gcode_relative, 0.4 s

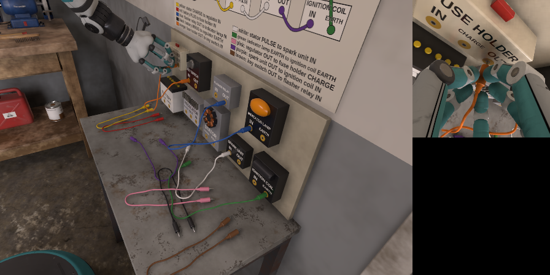R 741 -22 224, 71 -34 -61, -49 -87 -8, 19, tips 0 -17 146, 16 -5 146, 10 14 146, -11 15 147, -18 -5 147. Base. Camera 216 -711 553, 59 55 -59, 71 -70 5

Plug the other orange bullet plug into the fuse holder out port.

G91 G1 X0.0 Y0.0 Z0.0 A0.0 B0.0 C0.0 S4.3
M100 (thumb) 0.0 7.0 0.1
M100 (index) -5.7 1.4 0.2
M100 (middle) -3.9 -5.2 0.3
M100 (ring) 3.9 -5.5 0.5
M100 (little) 6.0 2.4 0.2
